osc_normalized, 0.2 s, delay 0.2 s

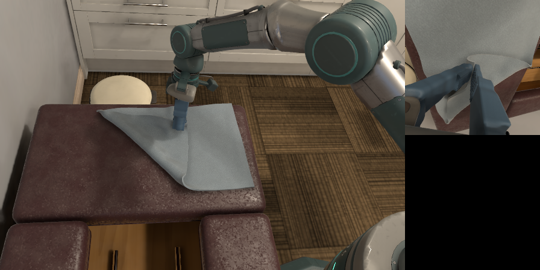R 698 4 46, -11 22 -97, -51 82 25, 2. Camera 327 482 786, 32 -53 -79, -77 -63 11

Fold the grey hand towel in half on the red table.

[0.016, 0.174, 0.083, -0.084, -0.081, -0.244, 0.99]
